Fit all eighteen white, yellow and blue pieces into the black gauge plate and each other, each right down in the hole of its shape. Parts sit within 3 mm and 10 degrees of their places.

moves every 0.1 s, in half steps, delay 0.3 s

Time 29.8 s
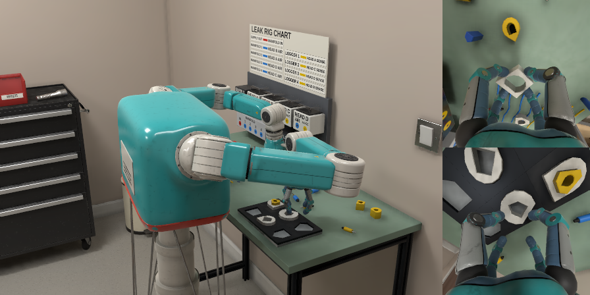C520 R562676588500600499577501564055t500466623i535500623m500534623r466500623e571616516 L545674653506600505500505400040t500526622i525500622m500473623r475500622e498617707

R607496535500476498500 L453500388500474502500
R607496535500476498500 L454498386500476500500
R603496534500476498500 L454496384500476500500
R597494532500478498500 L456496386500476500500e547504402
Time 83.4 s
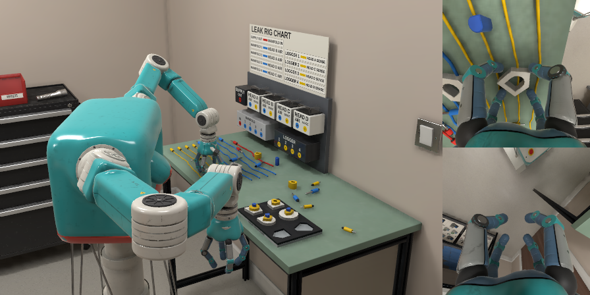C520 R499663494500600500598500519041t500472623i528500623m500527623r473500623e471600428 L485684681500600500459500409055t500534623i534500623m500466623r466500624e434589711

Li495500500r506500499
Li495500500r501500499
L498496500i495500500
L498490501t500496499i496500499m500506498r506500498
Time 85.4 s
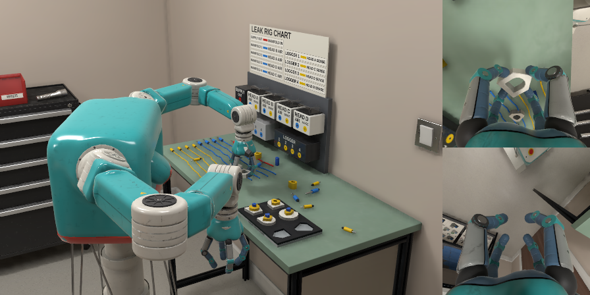C520 R499663494500600500598500519041t500472623i528500623m500527623r473500623e471600428 L520670639500600500435500424045t500529622i524500622m500471623r473500623e480611695

L543494383499518498500
L537494383499518498500
L532498380500516500500
L528498377500518500500
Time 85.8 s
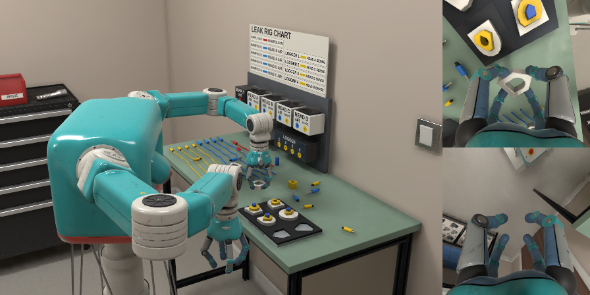C520 R499663494500600500598500519041t500472623i528500623m500527623r473500623e471600428 L532670614500600501426500433045t500529622i524500622m500471623r473500623e497614674

L525498374499518498500
L519496373499518498500
L513498382500516500500i481499492r526499488
L508502399500516500500
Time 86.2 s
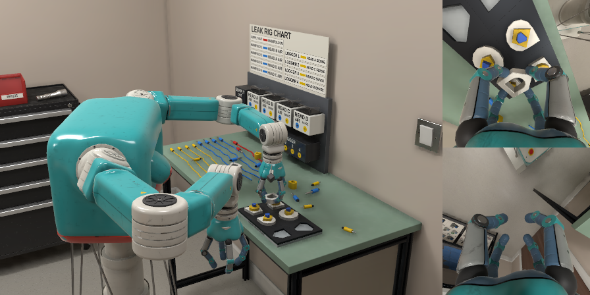C520 R499663494500600500598500519041t500472623i528500623m500527623r473500623e471600428 L538671587499600500417500444045t500529622i524500622m500471623r473500623e507615649

L504512433499512498500
L498522465
L497526489
L498524500
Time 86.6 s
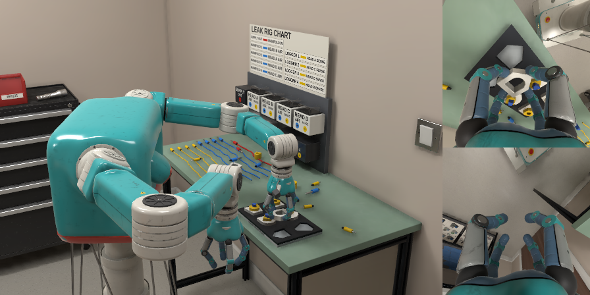C520 R499663494500600500598500519041t500472623i528500623m500527623r473500623e471600428 L541672564499600501411500454045t500529622i524500622m500471623r473500623e508615627

L498514501
L498504501
hold
Lt500486495i481499492m499523491r526499488
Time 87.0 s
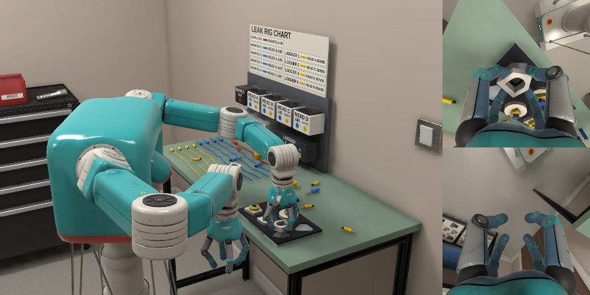C520 R499663494500600500598500519041t500472623i528500623m500527623r473500623e471600428 L541678561500600500411500455045t500529622i524500622m500471623r473500623e507618625

L498496500i481499492m499523491r526499488
Li481499492m499523491r526499488
L498498500i481499492m499523491r526499488
L499502498502488500500i481499492m499523491r526499488
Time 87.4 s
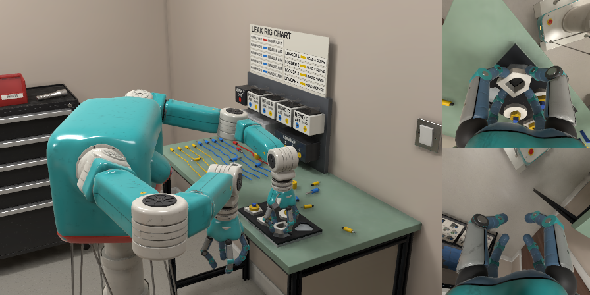C520 R499663494500600500598500519041t500472623i528500623m500527623r473500623e471600428 L541678561500600500411500455045t500529622i524500622m500471623r473500623e507618625

L499504496501476502500i481498492m499523491r526499488
L499504498501482502500i481498492m499523491r526498488
L498504500i481498492m499523491r526498488
L498502500i481498492m499523490r526498487
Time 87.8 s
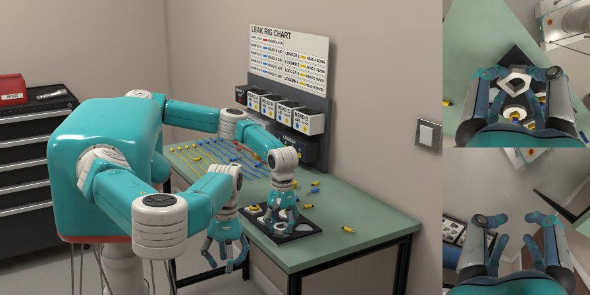C520 R499663494500600500598500519041t500472623i528500623m500527623r473500623e471600428 L541679561500600501414500449045t500529622i524500622m500471623r473500623e507619624

L498502500i482498492m499523490r526498487
L498504500i482498492m499523490r526498487
L498506500i482498493m499523491r526498488
L498506500i481498492m499523491r526498488
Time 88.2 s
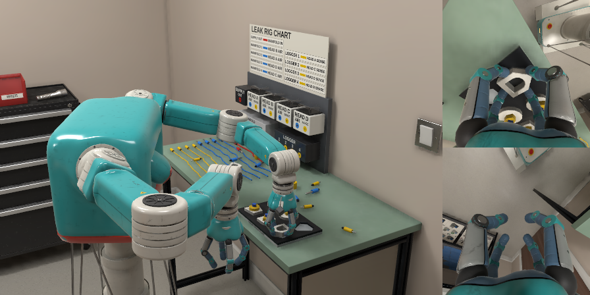C520 R499663494500600500598500519041t500472623i528500623m500527623r473500623e471600428 L541680561499600501417500445045t500529622i524500622m500471623r473500623e507620623

Li482498492m499523491r526498487
Li482498492m499523491r526498487
Li482498492m499523491r526498487
Lt500489497i486498495m499517494r520498492
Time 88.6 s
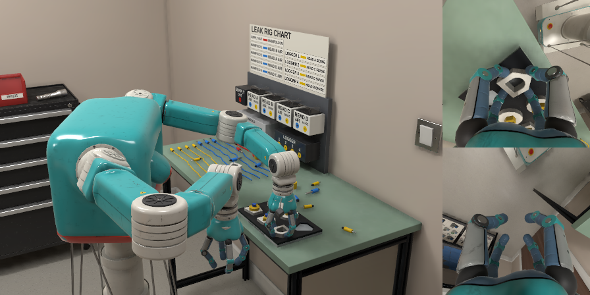C520 R499663494500600500598500519041t500472623i528500623m500527623r473500623e471600428 L541681560499600501417500445045t500529622i524500622m500471622r473500623e506620623

L498500500t500496499i495499499m500506499r507499498
L498496501t500501500i501500500m500499500r499500500
Lt500502500i502500500m500498500r498500500
Lt500503500i503500500m500497500r497500500
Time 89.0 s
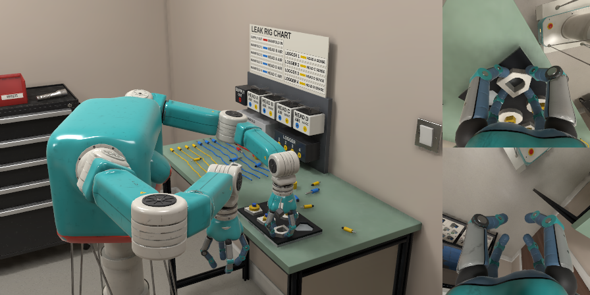C520 R499663494500600500598500519041t500472623i528500623m500527623r473500623e471600428 L541681560499600501417500445045t500530623i524500622m500471622r473500623e506620623

L500496502t500504500i504500500m500496500r496500500
L500490502t500511500i515500500m500490500r489500500
L500476500t500509500i517500500m500489500
L498460501t500505500i511500500m500493500r493500500
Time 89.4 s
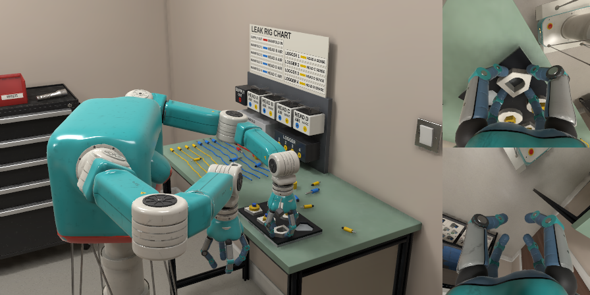C520 R499663494500600500598500519041t500472623i528500623m500527623r473500623e471600428 L541681561499600501416500445051t500532623i527500622m500468623r470500623e507620623

L493454511500496500500i504500500m500498500
L492458525500490500500
L486472556500484500500
L479488584500478500500
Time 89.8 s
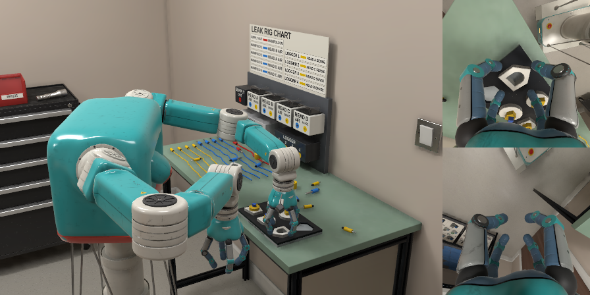C520 R499663494500600500598500519041t500472623i528500623m500527623r473500623e471600428 L541676561499600501417500445069t500541623i541500623m500459623r460500623e507616625

L475498603500474500500e491514611
L474498613500472500500
L471498617500472500500
L471494617500472500500
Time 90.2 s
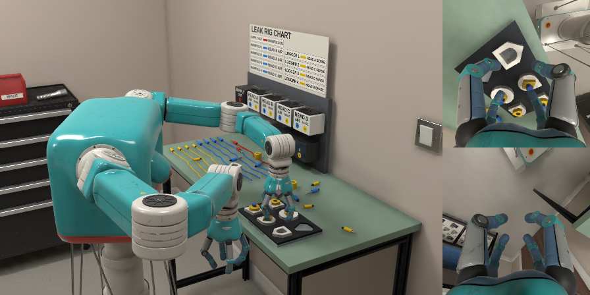C520 R499663494500600500598500519041t500472623i528500623m500527623r473500623e471600428 L538672575499600501425500434068t500541623i541500623m500459623r460500623e507616644

L471494617500472500500
L473496617502472500500
L474496615502472500500
L474494615500472500500
